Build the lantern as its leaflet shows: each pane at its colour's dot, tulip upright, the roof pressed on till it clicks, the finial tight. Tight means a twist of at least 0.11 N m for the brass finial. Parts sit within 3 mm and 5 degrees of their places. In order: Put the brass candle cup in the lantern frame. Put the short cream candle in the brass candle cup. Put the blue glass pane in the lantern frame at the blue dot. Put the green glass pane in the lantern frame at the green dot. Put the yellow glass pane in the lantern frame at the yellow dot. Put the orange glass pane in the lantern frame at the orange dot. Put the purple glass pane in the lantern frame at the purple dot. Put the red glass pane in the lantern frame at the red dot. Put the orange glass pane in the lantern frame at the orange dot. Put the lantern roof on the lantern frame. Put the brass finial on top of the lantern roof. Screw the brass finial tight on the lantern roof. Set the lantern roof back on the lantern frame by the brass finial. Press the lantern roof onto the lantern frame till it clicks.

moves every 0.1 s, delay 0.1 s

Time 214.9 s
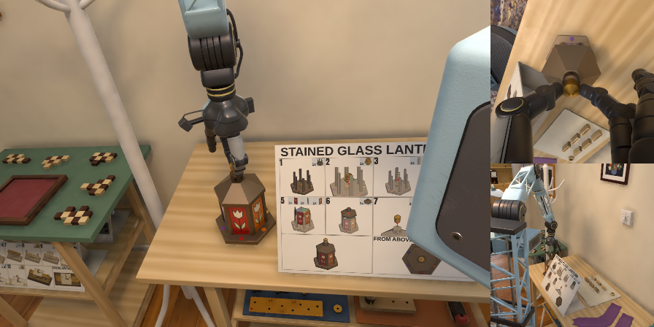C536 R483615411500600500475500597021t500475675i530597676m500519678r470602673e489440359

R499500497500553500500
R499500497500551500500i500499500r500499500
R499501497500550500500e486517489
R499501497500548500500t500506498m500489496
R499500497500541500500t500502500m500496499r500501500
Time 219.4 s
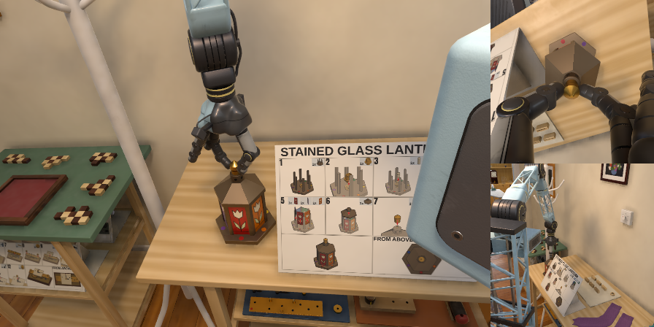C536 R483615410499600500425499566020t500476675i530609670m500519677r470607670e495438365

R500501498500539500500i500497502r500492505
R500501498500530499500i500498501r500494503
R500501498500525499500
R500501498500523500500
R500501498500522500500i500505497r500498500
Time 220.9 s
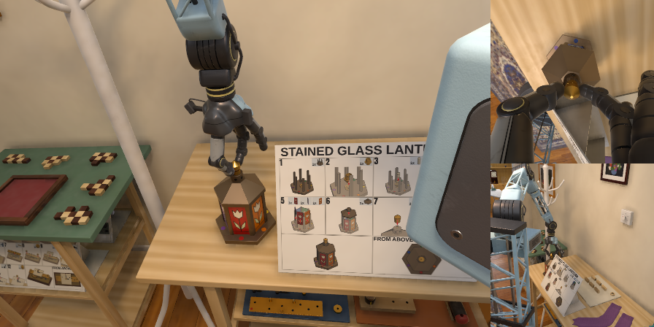C536 R483615411499600501554500584020t500477675i530608670m500520678r470595677e480444349

R501501496499513499500
R501501496500509500500
R500500498500498500500
hold
hold
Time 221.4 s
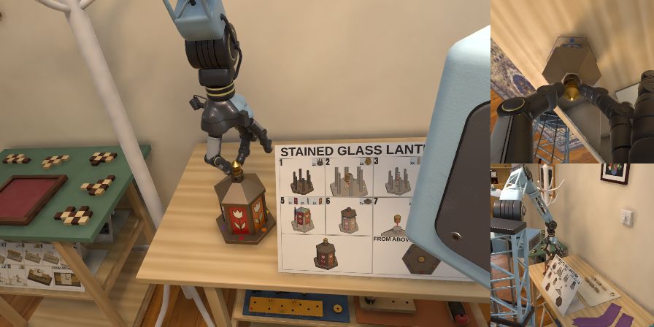C536 R483615411500600500564500577019t500477675i530608670m500519678r470595677e478446347

hold
hold
R501501498500505500500
R501501498500511500500
R501501498500513500500
R501501497500513500500
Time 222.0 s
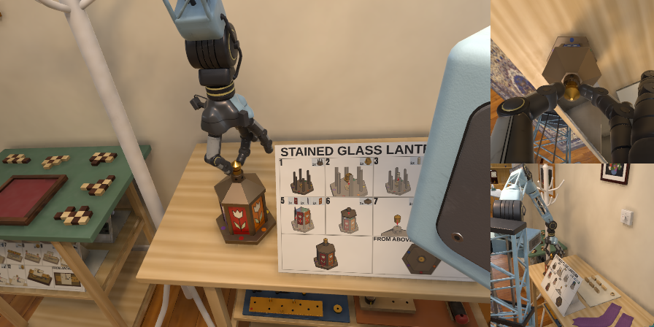C536 R483615411500600500569500572019t500477675i530608670m500519677r470595677e478446347

hold
R501501496500504500500
hold
hold
R501501497499505500500
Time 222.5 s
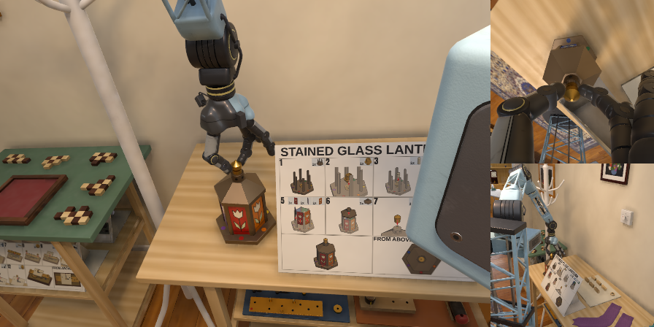C536 R483615411500600501577500563018t500478675i530608670m500519677r470595677e477446346

R501501497499510500500
R501502496500513500500
R500502496500513500500e498511503
R500502496500509500500e500511506
hold
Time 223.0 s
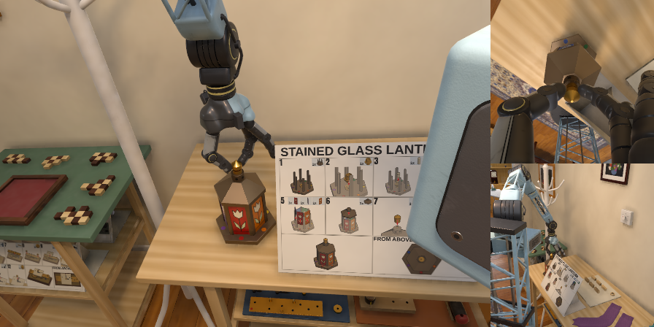C536 R483615411500600500586500550017t500479675i530608670m500518677r470595677e476447344

Rt500511496
hold
hold
R500502495500505500500
R500502495500511500500
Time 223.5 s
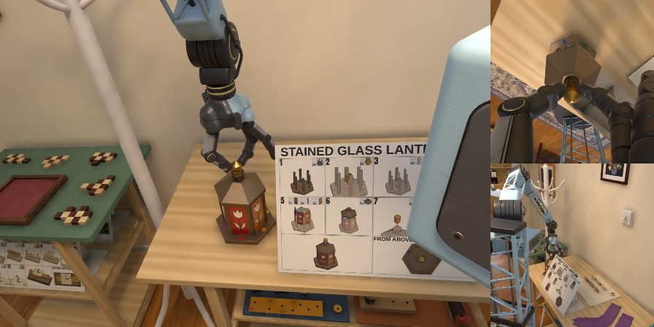C536 R483615411500600501588500547016t500479675i530608670m500518677r470595677e475448343

R500502495499514500500
R500502495499513500500
R500502495499508500500
hold
hold
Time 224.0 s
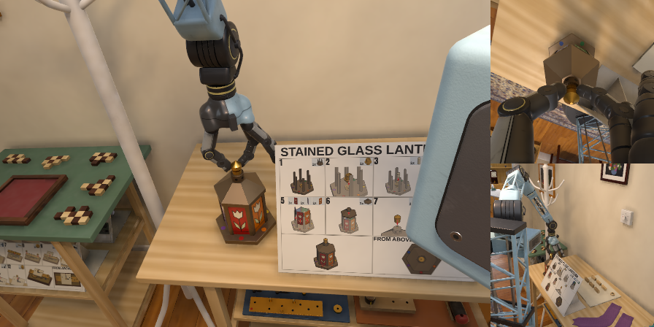C536 R483615411500600500595500530014t500479674i530608670m500516676r470595677e474449342

R500500498500500500500
hold
Rt500512496
Rt500509497m500491497
hold
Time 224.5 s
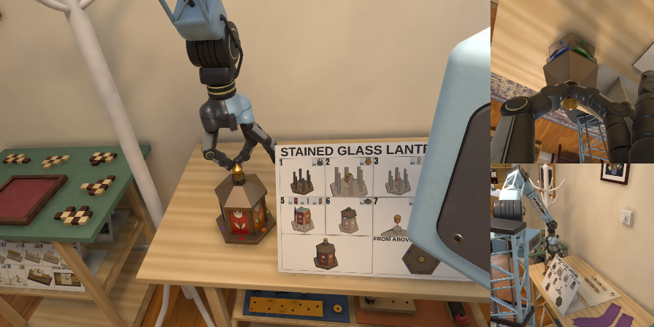C536 R484615411500600500595500530000t500485672i530608670m500504672r470595677e474449342

Rt500509498
R500501498t500506499i500502499m500494498r500504498
R500502496t500496501i500509494m500507502r500516491
Rt500486502i500509493m500519504r500517491
Rt500484502i500515488m500522504r500520487
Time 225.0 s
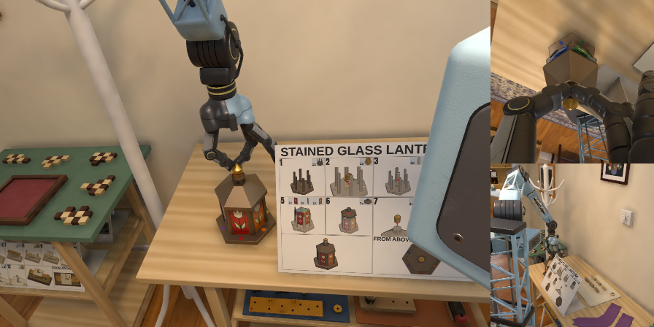C536 R484615411500600500595500530000t500486674i530610669m500506673r470600674e474449342

Ri500509492m500518504r500516489
Ri500507494m500509502r500512491
Ri500503497r500507494
hold
Rr500501499
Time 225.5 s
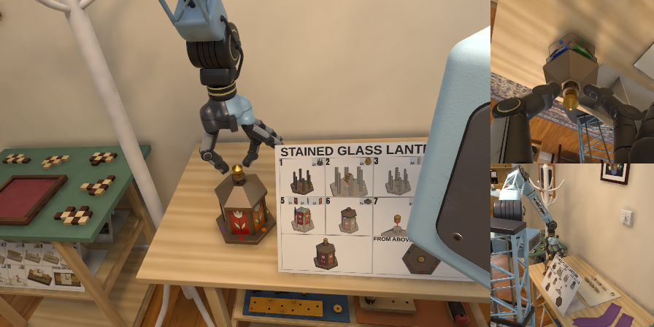C536 R484615410500600500595500530034t500470676i530624658m500528678r470624658e474449342

Rr500504497
R499501498500493500500
R499501498500481500500r500502498
R499501499500468500500
R500500500500459500500e515498523
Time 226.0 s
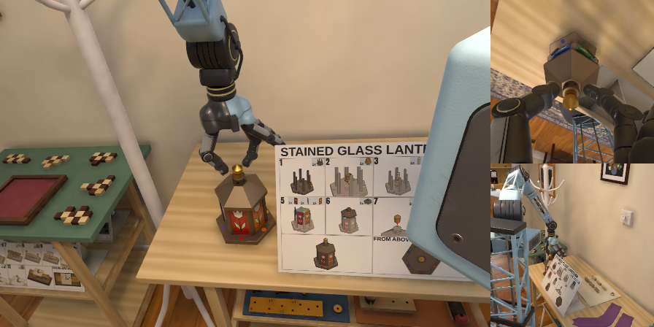C536 R483615410500600500591500541035t500470676i530624657m500528678r470625657e475448343

R500501499500454500500
R500501498500451500500
R499500499501450500500
R499499499500449500500
R500500499500449500500m500499500e522497528
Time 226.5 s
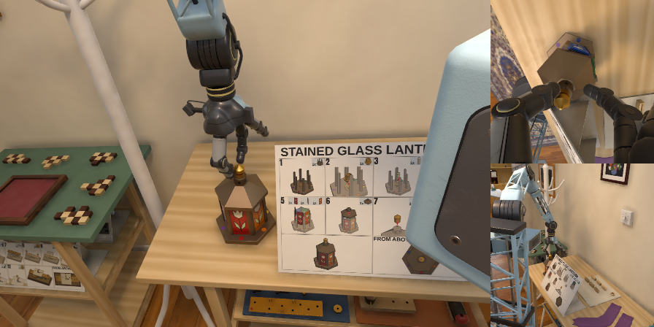C536 R483615411500600500533500594036t500469676i530624657m500528678r470625657e482443351

R499500498500447500500t500502500m500497499r500499501
R499500498500447500500t500506498i500496504m500490497r500495504
R499500498500454500500t500510497i500493506m500484495r500493506
R500501499500464500500t500515495i500493506m500479492r500493506
R500501499500478500500t500513496i500492506m500483494r500492506
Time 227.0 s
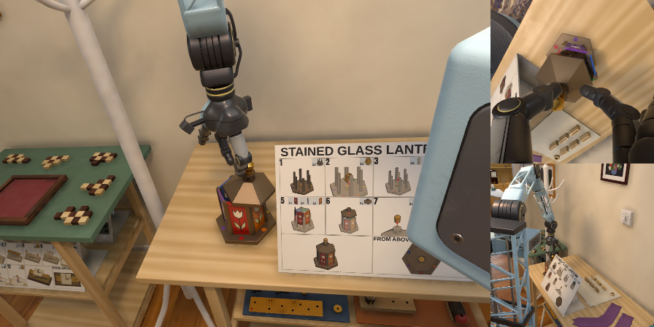C536 R483615411500600500446500584023t500474674i530622660m500519676r470621660e491439360

Rt500511497i500492506m500488496r500492506
Rt500508499i500492506m500493499r500492506
Rt500507499i500492505m500494499r500492505
Rt500492504i500504497m500513507r500505496
Rt500495504i500515488m500509507r500515488
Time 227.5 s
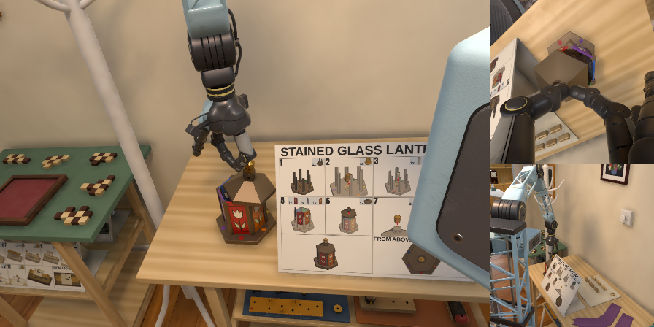C536 R483615411500600500431500572000t500485672i530610669m500505672r470610669e493439362

Rt500498503m500505505
R500500498500504500500
R500500498500513500500t500504501m500495500
R499500498500521500500t500504500m500495500
R499501498500525500500t500505500e495510500
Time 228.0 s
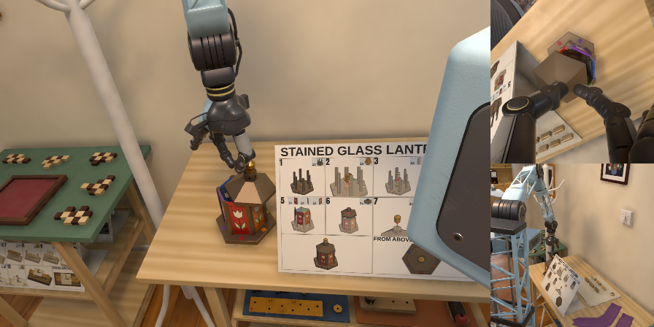C536 R483615411500600500436500577005t500483676i530624657m500511678r470624657e492439362

R499501498500527500500t500505500m500497500
R500501499500528500500t500505500
R500500499500527500500t500503500
R500500499501527500500t500506497i500497503m500489495r500497503
R500501498501527500500t500512494i500493506m500480490r500493506
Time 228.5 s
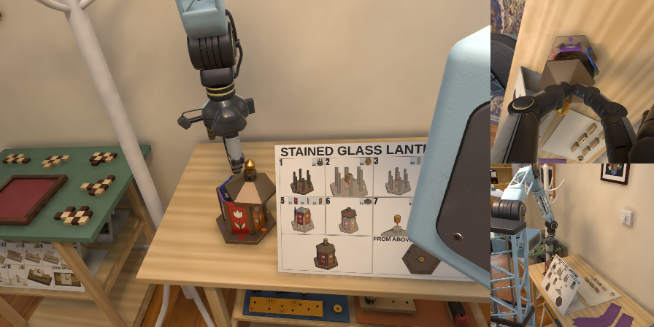C536 R483615411500600499479500598000t500488676i530624657m500508679r470624657e487441357

R499501497500527500500t500515492i500493506m500476487r500493506
R500501498500527500500t500515493i500492506r500492506
R500500499500527500500i500492506r500492506e493512497
R500501498500527500500i500492506r500492506
R500500498501528500500i500492505r500492505
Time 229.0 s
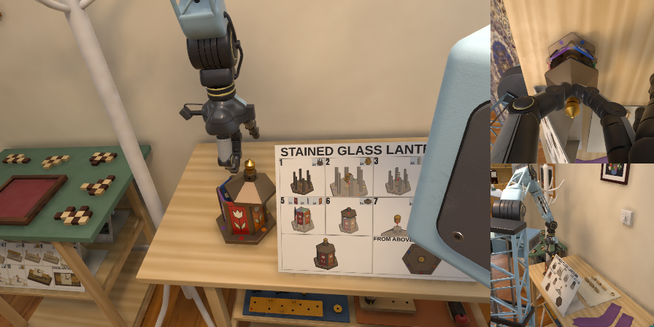C536 R483615411500600500527500596000t500489675i530615665m500506678r470615665e482443352

R500500499501528500500i500492505r500492505
R500500499500527500500i500492505r500492505
R500501498500527500500i500492505r500492505
R500501497500527500500i500493504r500493504
R500500498500527500500i500496502r500496502
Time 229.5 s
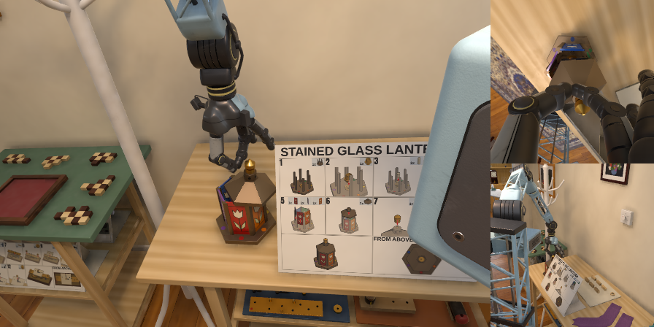C536 R483615410500600500569500572000t500489675i530603673m500506678r470603673e478446347

R500500498500525500500i500498501e495514499
R500501498500521499500i500498501r500498500
R499501498501512499500r500498500
Rr500497501
Ri500499500r500498501
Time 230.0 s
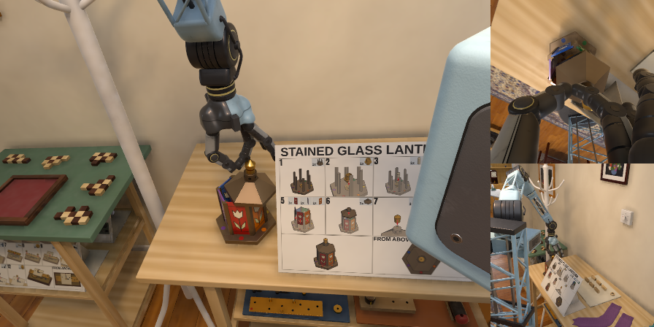C536 R483615410500600500592500540000t500489675i530598675m500506678r470597675e474449342

Rr500498501
Ri500499500
Ri500498501
Rt500508496i500504498m500484492r500505498
Rt500494499i500517490m500503498r500518490
